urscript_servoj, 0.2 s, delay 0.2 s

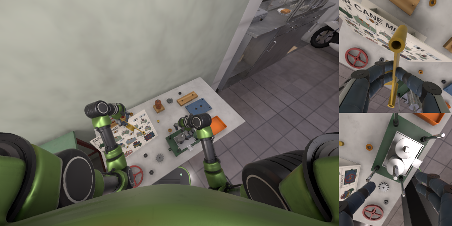R joints -14 -14 129 30 -87 138, 377 -90 291, -2 2 -100, -47 -88 0, 71, tips 0 -45 145, 12 44 147, -12 44 147. L joints 20 -3 130 32 -100 145, 426 281 352, -5 -6 -100, 87 -49 -2, 0, tips 0 6 144, 12 -8 146, -12 -8 146. Torso joints 775. Base. Head 0 60. Camera 100 1 1024, 50 0 -87, 0 -100 0
servoj([-0.2360, -0.2381, 2.2482, 0.5225, -1.5208, 2.4083]) # right
rq_move(111) # right
set_thumb([0.000, -0.045, 0.145]) # right
set_index([0.012, 0.044, 0.147]) # right
set_middle([-0.012, 0.044, 0.147]) # right
servoj([0.3509, -0.0567, 2.2747, 0.5507, -1.7452, 2.5390]) # left
rq_move(255) # left
set_thumb([0.000, 0.006, 0.144]) # left
set_index([0.012, -0.008, 0.146]) # left
set_middle([-0.012, -0.008, 0.146]) # left
set_torso([0.775])
set_base([0.000, 0.000, 0.0000])
set_head([-0.0010, 1.0457])

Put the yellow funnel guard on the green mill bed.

rq_move(108) # right
set_middle([-0.012, 0.045, 0.147]) # right
servoj([0.1859, -0.1549, 2.3381, 0.5657, -1.7103, 2.3975]) # left
set_thumb([0.000, -0.021, 0.127]) # left
set_index([0.012, 0.018, 0.131]) # left
set_middle([-0.012, 0.018, 0.129]) # left
set_head([0.0002, 1.0459])
